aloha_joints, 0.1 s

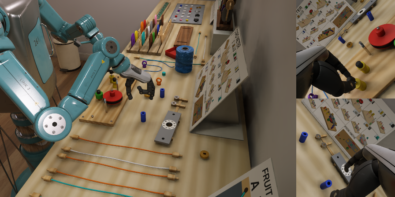R joints 33 27 -36 121 11 -100 52, 476 -183 117, -1 0 -100, 98 -20 -1, 39, tips 15 10 124, 15 84 125, 6 43 74. L joints 23 31 -44 132 19 -85 30, 381 97 83, 0 0 -100, -88 47 0, 4, tips 15 -34 124, 16 -60 125, 6 -45 63. Torso joints 326. Base. Camera 376 -909 643, 14 79 -59, 98 -18 -1
[0.408, 0.548, -0.772, 2.304, 0.333, -1.476, 0.520, 0.04, 0.015, -0.034, 0.124, 0.016, -0.060, 0.125, 0.006, -0.045, 0.063, 0.570, 0.475, -0.622, 2.107, 0.186, -1.752, 0.901, 0.41, 0.015, 0.010, 0.124, 0.015, 0.084, 0.125, 0.006, 0.043, 0.074, 0.326, 0.000, 0.000, 0.000]

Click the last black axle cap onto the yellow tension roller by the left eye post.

[0.397, 0.554, -0.773, 2.300, 0.326, -1.460, 0.519, 0.00, 0.017, -0.051, 0.118, 0.018, -0.043, 0.119, 0.006, -0.045, 0.063, 0.570, 0.475, -0.622, 2.107, 0.186, -1.752, 0.901, 0.41, 0.015, 0.009, 0.124, 0.015, 0.085, 0.125, 0.006, 0.043, 0.074, 0.326, 0.000, 0.000, 0.000]
